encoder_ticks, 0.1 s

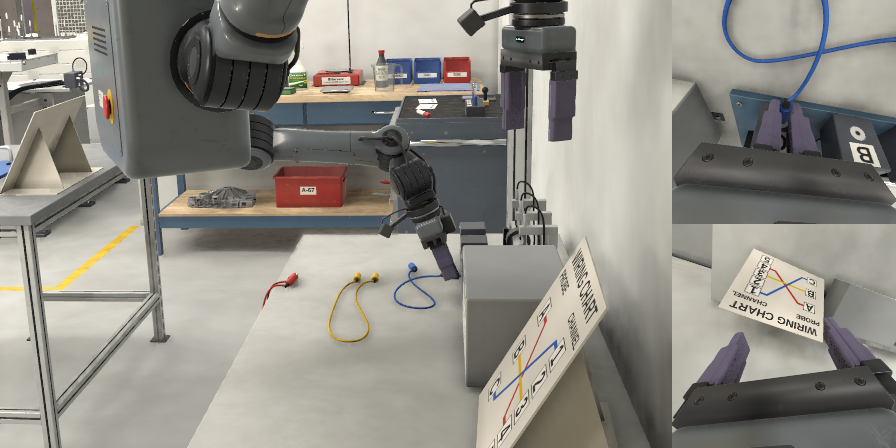R joints -10 135 20 120 -68 40 140, 388 -366 452, 0 0 -100, 0 100 0, 94. L joints 38 34 -43 75 -62 -36 67, 588 235 55, 32 -18 -93, 47 88 -1, 13. Torso joints 559. Base. Camera -266 -1352 643, 35 90 -26, 93 -37 -3
1937,3588,2274,3410,1270,2506,3640,94,2486,2438,1561,2900,1343,1641,2815,13,559,0,0,2048

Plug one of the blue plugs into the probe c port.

1936,3589,2274,3407,1270,2507,3638,94,2490,2431,1560,2892,1352,1642,2808,0,558,0,0,2048
